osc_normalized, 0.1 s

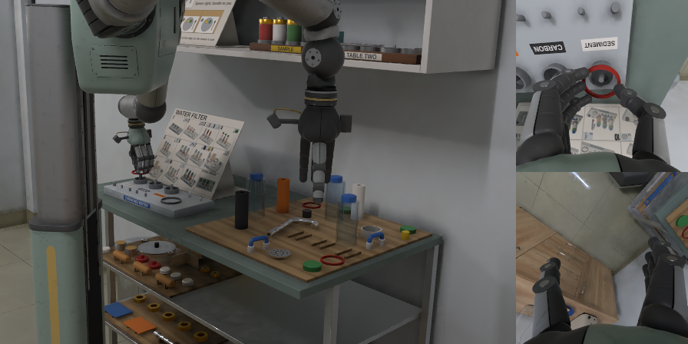R 467 -301 321, 0 0 -100, 0 100 0, 126, tips 0 -75 145, 23 74 147, 0 74 147, -23 74 147. L -118 756 89, 6 2 -100, -65 76 -3, 42, tips 0 27 144, 23 -27 146, 0 -33 147, -23 -22 145. Base. Camera 409 -1433 614, -4 97 -23, 100 5 2

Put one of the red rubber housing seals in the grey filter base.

[0.000, 0.000, 0.000, 0.000, 0.000, 0.000, -1.00, 0.000, 0.000, 0.000, 0.000, 0.000, 0.000, 0.000, 0.000, 0.000, 0.000, 0.000, 0.000, 0.001, -0.001, -0.018, 0.000, 0.000, 0.000, 0.57, 0.000, 0.000, 0.000, 0.000, 0.000, 0.000, 0.000, 0.000, 0.000, 0.000, 0.000, 0.000, 0.000, 0.000, 0.000]
